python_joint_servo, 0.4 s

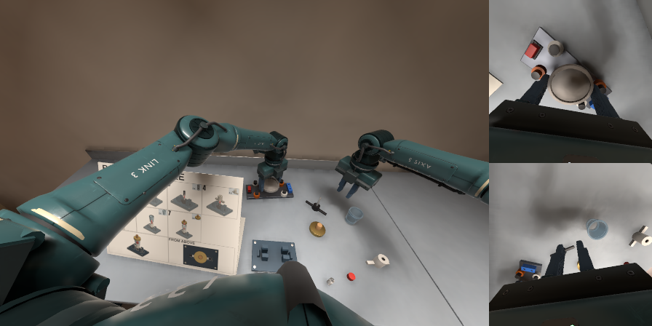R joints 83 34 -96 71 -92 79 -100, 563 -228 110, 0 -1 -100, -68 -74 1, 24. L joints 87 -3 -126 41 -63 65 84, 581 37 52, -1 0 -100, 71 -70 0, 78. Torso joints 482. Base. Head 15 41. Camera 110 22 568, 73 20 -66, 26 -97 0
right.servo_j([1.457, 0.600, -1.675, 1.237, -1.613, 1.385, -1.754])
right.gripper.move(0.024)
left.servo_j([1.519, -0.052, -2.204, 0.719, -1.095, 1.134, 1.474])
left.gripper.move(0.078)
torso.move(0.482)
base.move(0.000, 0.000, 0.000)
head.move(0.262, 0.717)

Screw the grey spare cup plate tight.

right.servo_j([1.457, 0.600, -1.675, 1.236, -1.613, 1.385, -1.754])
left.servo_j([1.494, -0.038, -2.131, 0.716, -1.175, 1.158, 0.680])
left.gripper.move(0.069)
